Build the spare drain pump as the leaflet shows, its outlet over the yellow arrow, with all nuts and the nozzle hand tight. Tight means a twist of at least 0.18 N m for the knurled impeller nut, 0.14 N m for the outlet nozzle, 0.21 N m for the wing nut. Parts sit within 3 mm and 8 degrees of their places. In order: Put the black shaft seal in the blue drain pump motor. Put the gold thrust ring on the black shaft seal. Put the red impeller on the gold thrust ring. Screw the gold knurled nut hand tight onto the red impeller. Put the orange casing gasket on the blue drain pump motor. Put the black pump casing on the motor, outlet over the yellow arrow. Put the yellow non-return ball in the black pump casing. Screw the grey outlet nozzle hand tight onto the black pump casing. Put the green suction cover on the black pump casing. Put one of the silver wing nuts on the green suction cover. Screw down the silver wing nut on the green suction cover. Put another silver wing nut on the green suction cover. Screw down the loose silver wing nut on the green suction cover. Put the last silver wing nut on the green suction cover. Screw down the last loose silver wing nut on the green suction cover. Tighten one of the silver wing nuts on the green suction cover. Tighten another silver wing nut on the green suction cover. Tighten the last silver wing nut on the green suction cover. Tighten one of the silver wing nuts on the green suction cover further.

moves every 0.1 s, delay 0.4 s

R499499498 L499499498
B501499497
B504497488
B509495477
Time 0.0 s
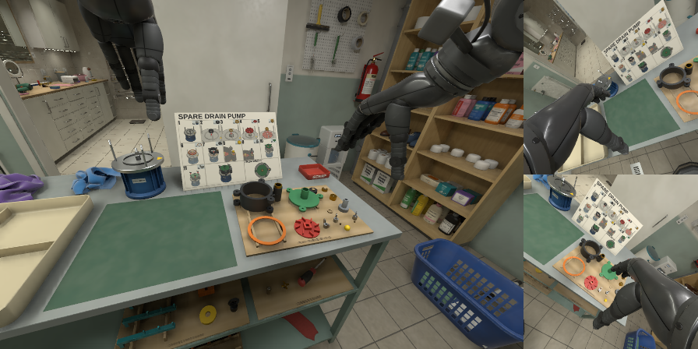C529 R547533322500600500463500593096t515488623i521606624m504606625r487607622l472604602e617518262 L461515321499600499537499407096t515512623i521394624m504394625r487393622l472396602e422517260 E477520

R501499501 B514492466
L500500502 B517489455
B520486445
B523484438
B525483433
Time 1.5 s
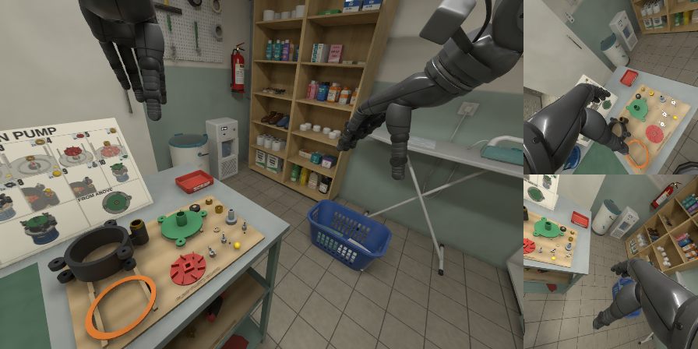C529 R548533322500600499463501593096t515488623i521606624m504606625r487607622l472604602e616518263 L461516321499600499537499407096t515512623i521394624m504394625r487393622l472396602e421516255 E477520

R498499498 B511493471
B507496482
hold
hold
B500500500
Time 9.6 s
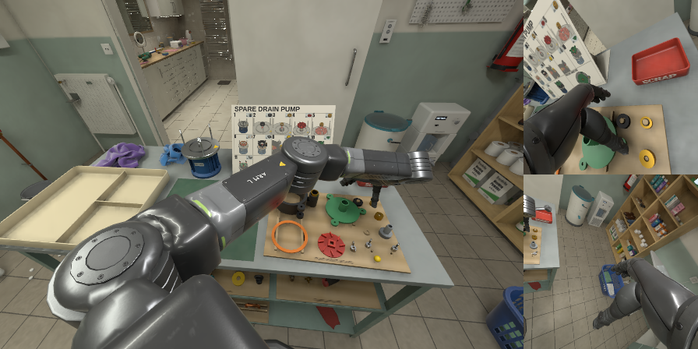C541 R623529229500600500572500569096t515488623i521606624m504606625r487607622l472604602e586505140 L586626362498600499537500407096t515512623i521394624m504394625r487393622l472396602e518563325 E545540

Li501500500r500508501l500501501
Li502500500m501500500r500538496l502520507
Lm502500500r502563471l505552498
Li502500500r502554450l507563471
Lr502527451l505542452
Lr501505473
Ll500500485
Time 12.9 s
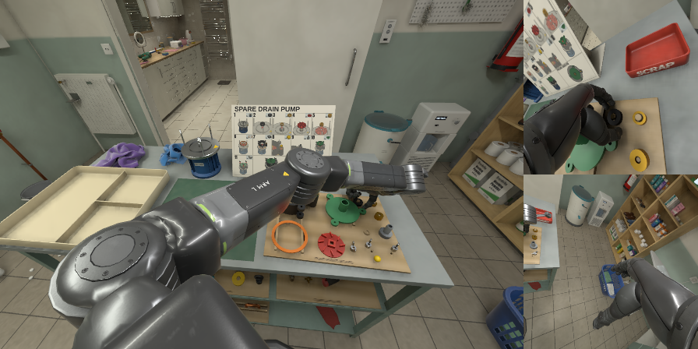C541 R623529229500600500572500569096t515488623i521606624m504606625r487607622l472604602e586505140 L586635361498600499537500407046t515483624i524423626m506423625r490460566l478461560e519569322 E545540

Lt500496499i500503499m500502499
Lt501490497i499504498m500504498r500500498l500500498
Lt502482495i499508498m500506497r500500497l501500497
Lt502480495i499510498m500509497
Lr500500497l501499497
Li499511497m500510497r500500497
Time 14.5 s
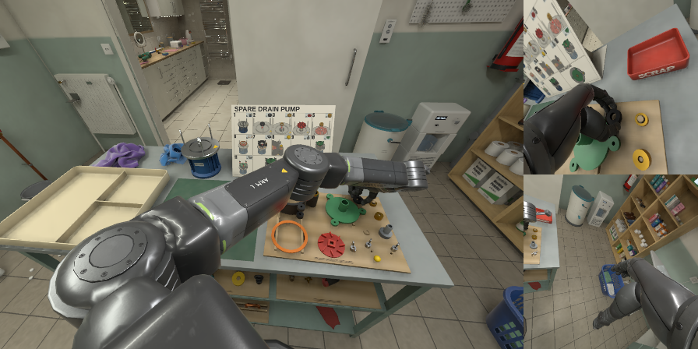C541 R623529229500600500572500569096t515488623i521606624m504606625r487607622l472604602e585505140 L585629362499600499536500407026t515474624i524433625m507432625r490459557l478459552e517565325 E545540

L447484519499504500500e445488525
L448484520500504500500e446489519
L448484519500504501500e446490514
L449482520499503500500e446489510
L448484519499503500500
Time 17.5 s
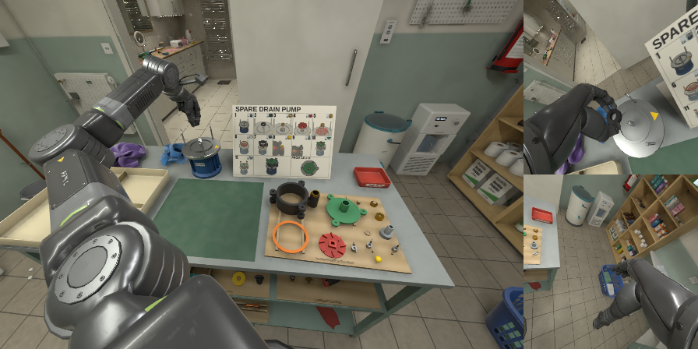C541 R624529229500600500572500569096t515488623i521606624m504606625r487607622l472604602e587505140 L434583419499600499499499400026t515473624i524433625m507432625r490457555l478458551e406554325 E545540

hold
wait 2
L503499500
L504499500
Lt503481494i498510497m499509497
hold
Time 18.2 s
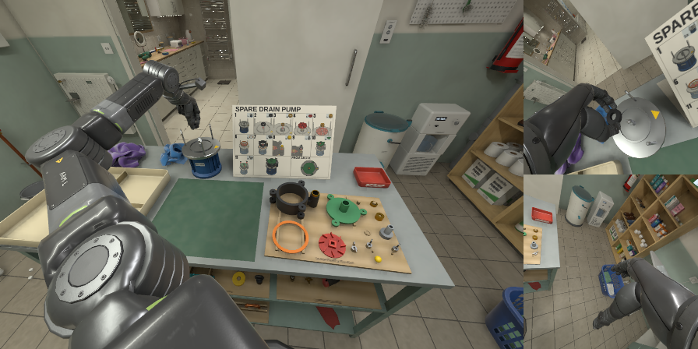C541 R623529229500600500572500569096t515488623i521606624m504606625r487607622l472604602e587505140 L433585419499600500499500400026t515473624i524433625m507432625r490457555l478458551e405555324 E545540

hold
L504505498
L507512496501501500500
L505516497
L503516498
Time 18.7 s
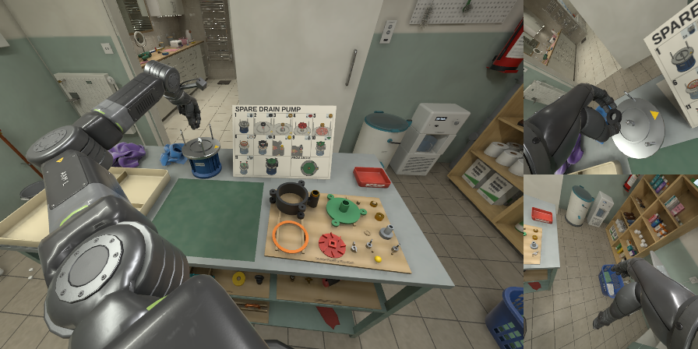C541 R623529229500600500572500569096t515488623i521606624m504606625r487607622l472604602e587505140 L434585419499600500499500400026t516473624i524433625m506432625r490457555l478458551e405554324 E545540

L502516499
L502514500
L501507500500500499500
hold
L501499499
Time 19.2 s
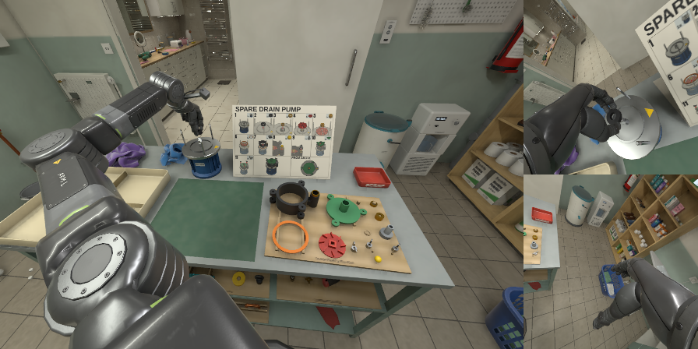C541 R623529229500600500572500569096t515488623i521606624m504606625r487607622l472604602e587505140 L435592418499600501498501400026t516473624i524432625m506432625r490457555l478458551e403555323 E545540

hold
Lt501481495i498511497
hold
hold
L501500500
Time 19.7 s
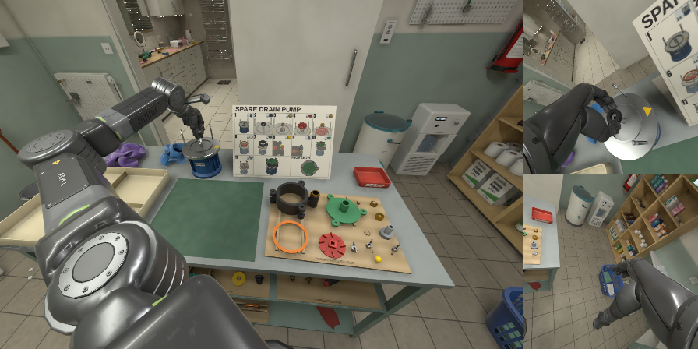C541 R624529229500600500572500569096t515488623i521606624m504606625r487607622l472604602e587505140 L435595418500600500498500400026t516473624i524432625m506432625r490457555l478458551e403555322 E545540

L500501500500500501500
L500502500
L501503500
L501504499
L501505499
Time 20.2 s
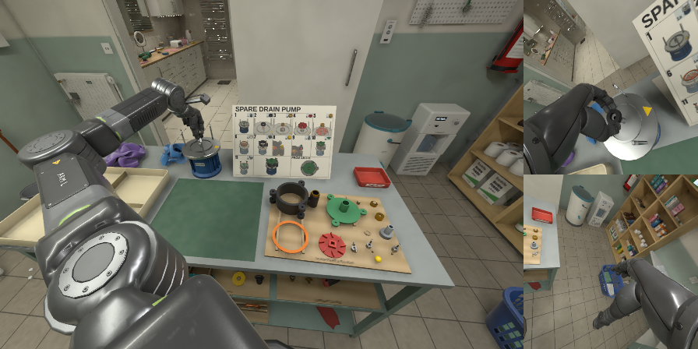C541 R623529229500600500572500569096t515488623i521606624m504606625r487607622l472604602e587505140 L435595418499600500498500400026t516474624i523433625m506432625r490457555l478458551e403555322 E545540

L501504499
L501504499
L501504500
L502504500
L502505500
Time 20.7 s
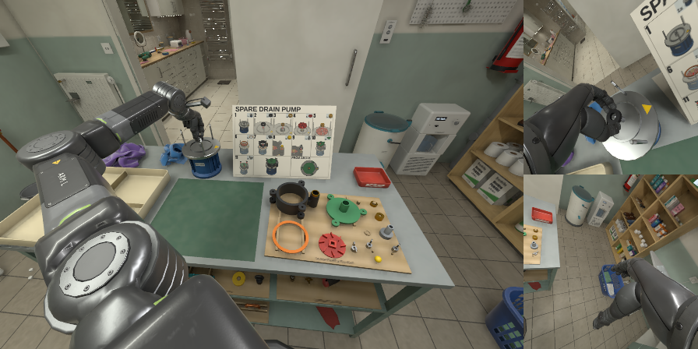C541 R623529229500600500572500569096t515488623i521606624m504606625r487607622l472604602e587505140 L435598418499600500498500400026t516474624i523433625m506432625r490457555l478458551e402555322 E545540

L502505501
L501504501t500481494
L501504500
L501504500
L501504500
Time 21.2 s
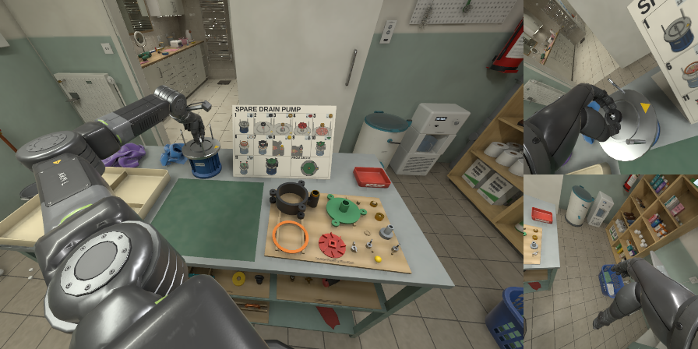C541 R623529229500600500572500569096t515488623i521606624m504606625r487607622l472604602e587505140 L435601418499600500498500400026t516474624i523433625m506432625r490457555l478458551e402555321 E545540

L501506500
L501506499
L501505499
L501504500
L501504500
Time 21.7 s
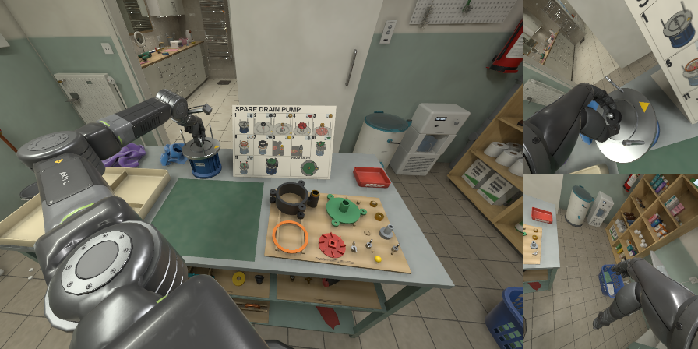C541 R623529229500600500572500569096t515488623i521606624m504606625r487607622l472604602e587505140 L435604419499600501498501400026t514474624i523433625m506432625r490457555l478458551e402555322 E545540

L501505499
L501504499
L501499500t503481495
hold
hold
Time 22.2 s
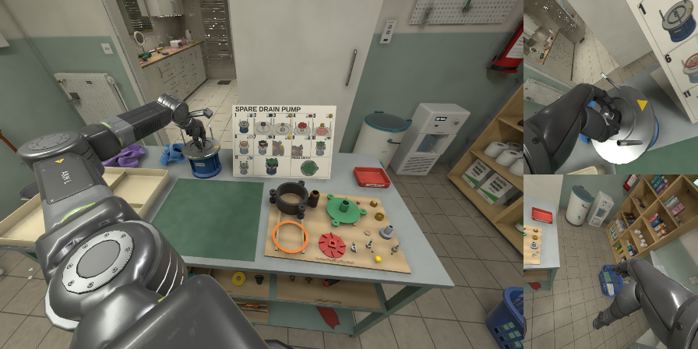C541 R623529229500600500572500569096t515488623i521606624m504606625r487607622l472604602e587505140 L435607418499600501498501400026t514474624i523433625m506432625r490457555l478458551e402555322 E545540

hold
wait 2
Lt503482495i499510497m500508497
Lt501491498i499505499m500504499
Lt500501500i499500500m500500501
Li500499500m500499500
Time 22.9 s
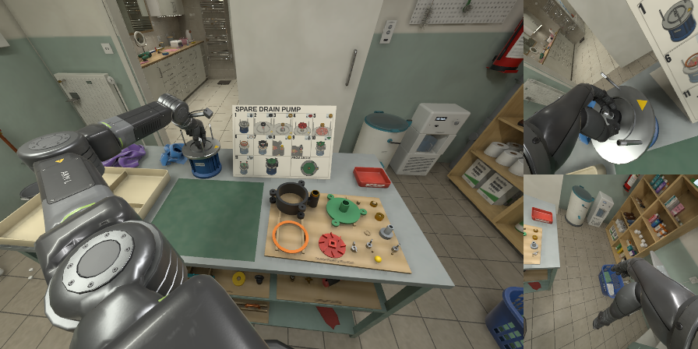C541 R623529229500600500572500569096t515488623i521606624m504606625r487607622l472604602e587505140 L435607418499600500498500400026t514474624i523433625m506432625r490457555l478458551e402555322 E545540

Lt500501500i500498500m500498500
Lt500502500i500498500m500498500
Lt500503500i500497500m500497500
Lt500507500i500494500m500494500r500501502l500501501
Lt501508500i500495500r500502506l501502506
Lt501508500r500502504l500501504
Lr500502506l500501503
L502489499t500501500m501499500r500501505l501502503
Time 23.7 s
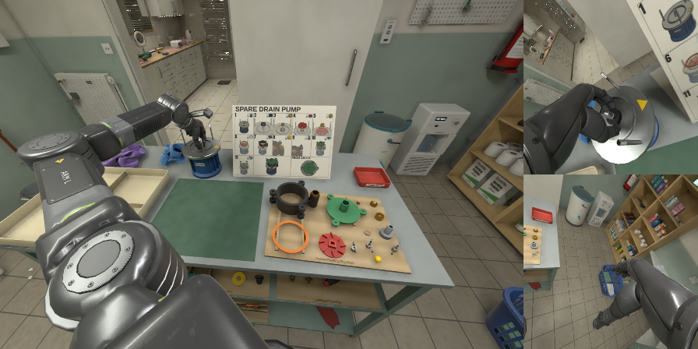C541 R623529229500600500572500569096t515488623i521606624m504606625r487607622l472604602e587505140 L435607418499600500498500400032t514476624i523429625m506429626r490457555l478458551e402555322 E545540

L503472499t500498500
L509459497t500497500m500501500
L519455493499502500500m500501500r500500502l500500501
L533466489499506500500l500499501
L545485486499510499500
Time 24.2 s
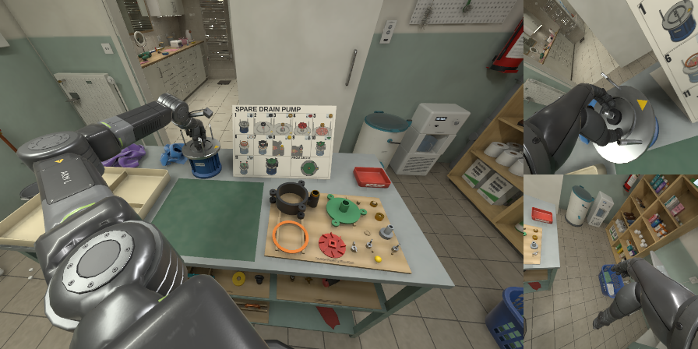C541 R623529229500600500572500569096t515488623i521606624m504606625r487607622l472604602e587505140 L435605418499600500498500400046t515485624i523425625m506424625r490460563l478461556e402555321 E545540

L552501484499512499500l500499501
L553510483499511499500
L553513483499511499500
L552514483499511499500
L552514483499510498500
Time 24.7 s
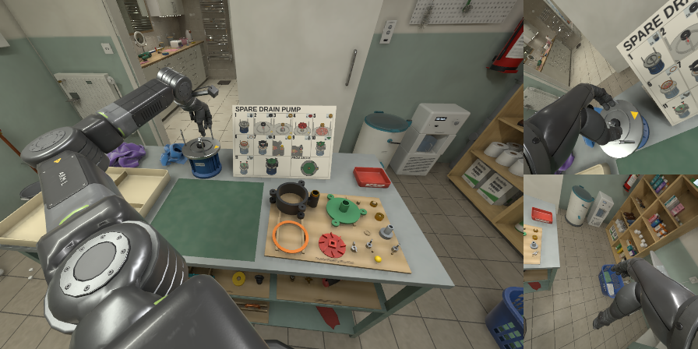C541 R624529229500600500572500569096t515488623i521606624m504606625r487607622l472604602e587505140 L447588414500600500490500401043t515482624i523424625m506424625r490460566l478461559e404554324 E545540

L554514482498510498500
L553513482499510499500
L552513483499511499500
L552513483499511498500e522499517
L553513483499511498500e524499516
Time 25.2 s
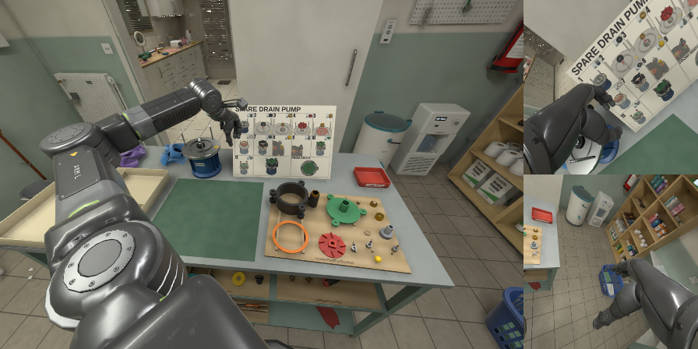C541 R623529229500600500572500569096t515488623i521606624m504606625r487607622l472604602e587505140 L475595404501600498470499405043t515482624i523424625m506424625r490460566l478461559e409554328 E545540

L552511483499510499500e526498516
L552513483499510499500
L553513483500510498500
L553515481499510498500
L553515481499510499500
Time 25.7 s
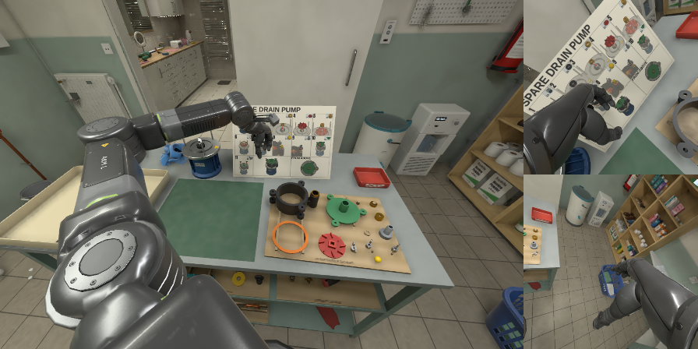C541 R623529229500600500572500569096t515488623i521606624m504606625r487607622l472604602e587505140 L503603394503600496452498413043t515482624i523424625m506424625r490460566l478461559e420554336 E545540

L554514482499511499500
L551514483499511498500
L550514482500510498500e537505507
L549514482500510498500e539506505
L549512484499510498500e541507503
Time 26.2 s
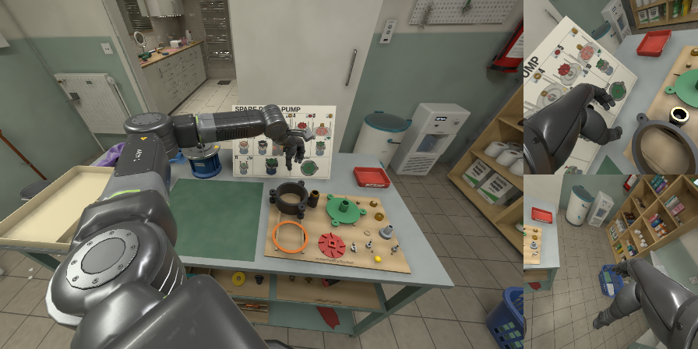C541 R623529229500600500572500569096t515488623i521606624m504606625r487607622l472604602e586505140 L532610384504600493436497423043t515482624i523424625m506424625r490460566l478461559e438556344 E545540

L549513484499510499500e544507501
L550514482500511499500
L550513481500510498500
L549513481499510498500
L548513481499510498500
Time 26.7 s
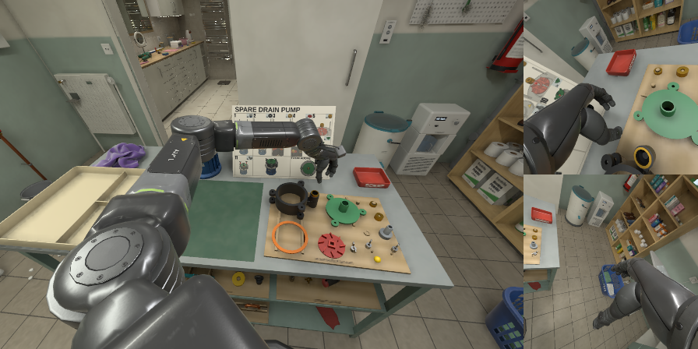C541 R623529229500600500572500569096t515488623i521606624m504606625r487607622l472604602e586506140 L561619374505599490421497439043t515482624i523424625m506424625r490460566l478461559e465561348 E545540

L548512482500510498500
L542510485500509498500
L532508489500507499500
L517504494
L505501498500501499500
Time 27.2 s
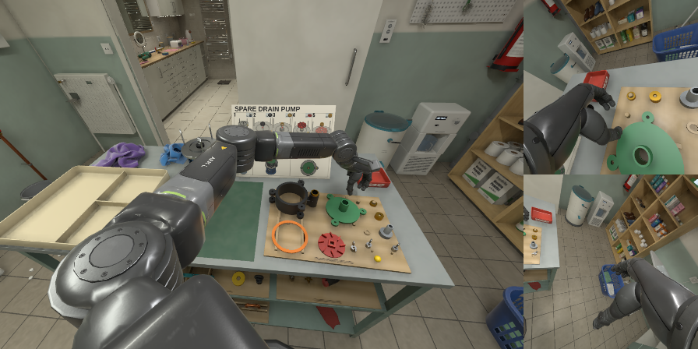C541 R623529229500600500572500569096t515488623i521606624m504606625r487607622l472604602e586505140 L586626364504599487411498454043t515482624i523424625m506424625r490460566l478461559e485566344 E545540

L499499501
hold
hold
hold
hold
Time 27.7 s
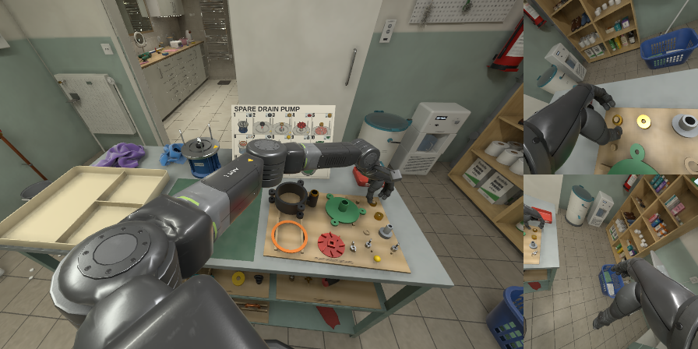C541 R623529229500600500572500569096t515488623i521606624m504606625r487607622l472604602e585505140 L600630359504599487407499464043t515482624i523424625m506424625r490460566l478461559e500570337 E545540

L497499500e498497501
L496498500e498496502
hold
hold
hold
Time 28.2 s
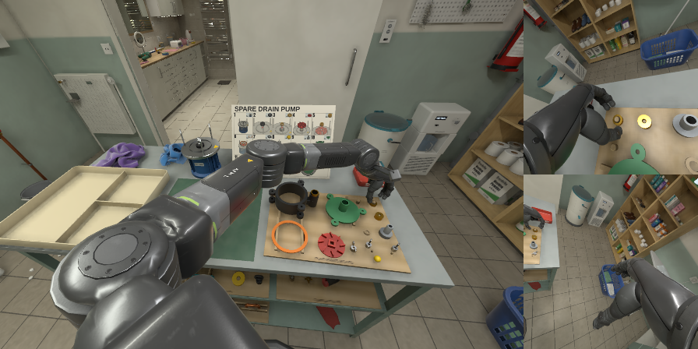C541 R623529229500600500572500569096t515488623i521606624m504606625r487607622l472604602e586505140 L600630359505599486407500464043t515482624i523424625m506424625r490460566l478461559e500571337 E545540

Li500499500
Lt500506501i499492501m499508497
Lt500516502i496483502m499525480
Lt500523500i495476499m499529464
Lt500523498i494479497m500521458
Lt500515497m500508471
Lt500508498i497494498m501502485
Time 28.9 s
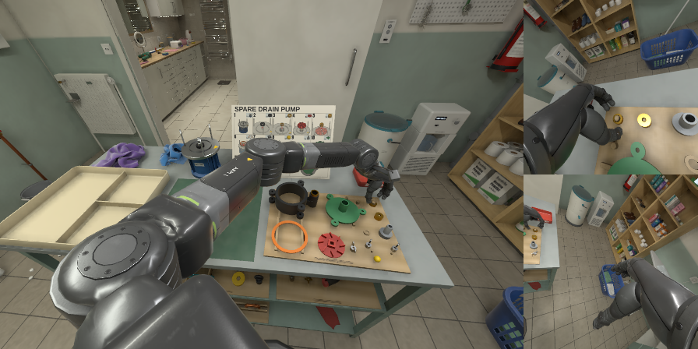C541 R623529229500600500572500569096t515488623i521606624m504606625r487607622l472604602e586505140 L599630359505599486407500464048t515489625i522416627m506435620r490460566l478461559e499570337 E545540

Lm501501494
hold
hold
hold
hold
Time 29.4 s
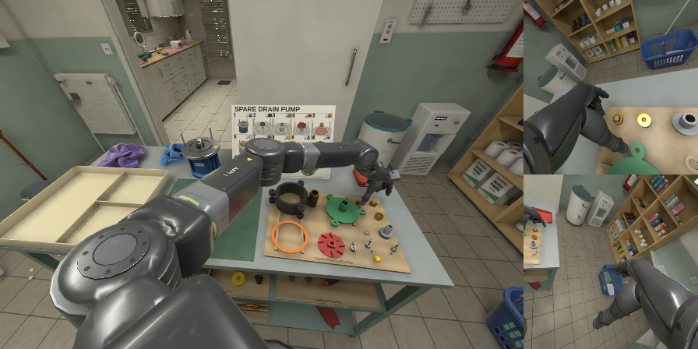C541 R623529229500600500572500569096t515488623i521606624m504606625r487607622l472604602e586505140 L599630359505599486407500464071t515512623i516395624m506456576r490460566l478461559e499570337 E545540

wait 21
Lt500497501i500502501
Lt500489502i500512502
Lt500485501i500518498
Lt500487499
Lt500490494i500510490
Lt500490488i501510485
Lt501489484i501511487
Lt501491487i501510492
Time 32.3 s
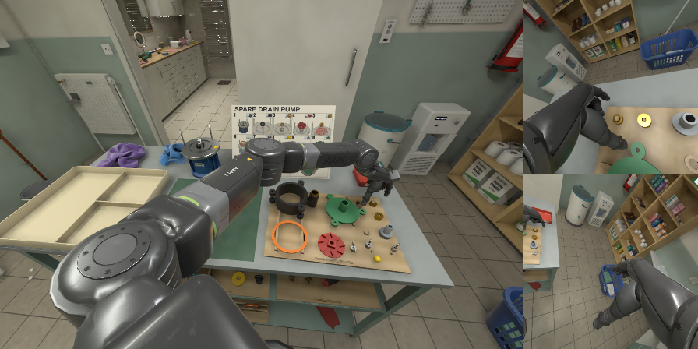C541 R623529229500600500572500569096t515488623i521606624m504606625r487607622l472604602e586505140 L599630359505599486407500464056t515502625i515406625m506457575r490460566l478461559e499570337 E545540

Lt501493493i500503498
Lt500497498i500504500
Lt500495499i500502500
Lt500498499i501503499m500500499r500500499
Lt500499500i500501500m499500500
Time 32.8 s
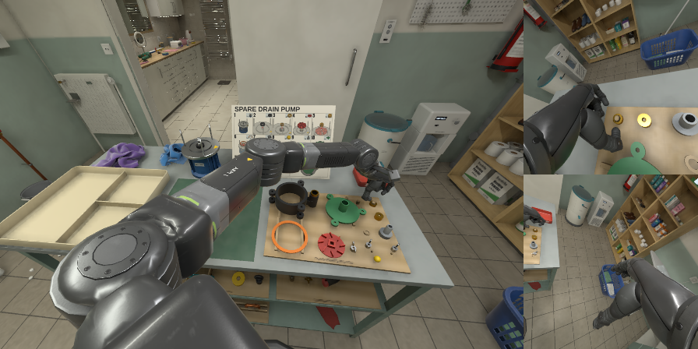C541 R623529229500600500572500569096t515488623i521606624m504606625r487607622l472604602e586505140 L599630359505599486407500464029t516485609i516425608m506457575r490460566l478461559e499570337 E545540

Li500502500
Lt500496499i500505498m500500498r500500498l501500498
L500505500t500499500i500501500m501500500r500500501l501500500
L501515499t500499500i499498501r500500501
L501520499i499496501m500500501
L500519499
